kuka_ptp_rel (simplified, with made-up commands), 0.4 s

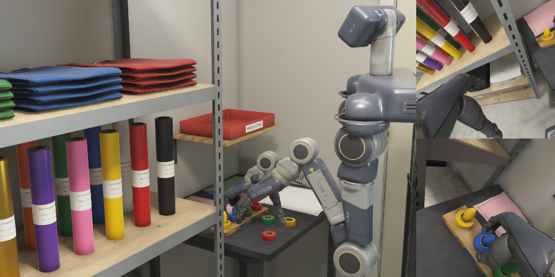R joints 25 8 -18 100 7 -71 -6, 491 -241 797, 0 0 -100, 100 0 0, 39, tips 14 20 124, 24 74 125, 6 75 125, -10 43 56, -22 42 51. L joints -23 3 1 143 -14 -110 12, 334 140 946, 0 0 -100, -100 0 0, 96, tips 15 12 123, 21 -106 124, 4 -106 125, -13 -107 122, -28 -104 102. Torso joints 574. Base. Camera 116 1487 1490, 26 -94 -22, -97 -26 -2

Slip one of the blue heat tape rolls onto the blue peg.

R: PTP_REL {A1 -0.05, A2 -0.11, A3 0.00, A4 -0.41, A5 -0.04, A6 0.51, A7 -0.02}
R: GRIP(24.3)
R: SET_thumb({thumb_x -1.1, thumb_y -8.0, thumb_z 2.2})
R: SET_index({index_x 1.0, index_y 3.8, index_z 1.2})
R: SET_middle({middle_x 0.0, middle_y 4.3, middle_z 1.0})
